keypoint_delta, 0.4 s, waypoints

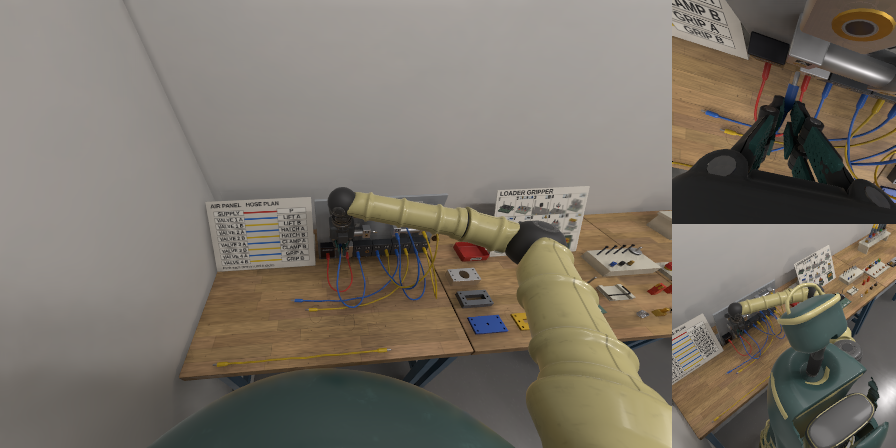R 17 625 541, -1 99 11, 100 0 8, 12. Head 6 43. Camera 810, 0 68 73, 100 0 0

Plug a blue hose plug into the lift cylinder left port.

R498501506511499501488499499 E499500
